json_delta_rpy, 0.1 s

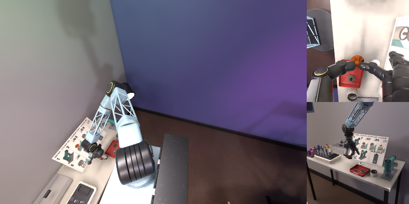R 502 -114 111, 0 1 -100, 100 -7 0, 6, tips 0 -17 157, 30 97 176, 0 12 159, -30 106 172. Camera -43 125 1235, 15 -67 -73, -98 -21 0

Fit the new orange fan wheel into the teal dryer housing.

{"arm": {"position": {"x": -1.1, "y": -22.3, "z": 7.3}, "grip": 0.00}}
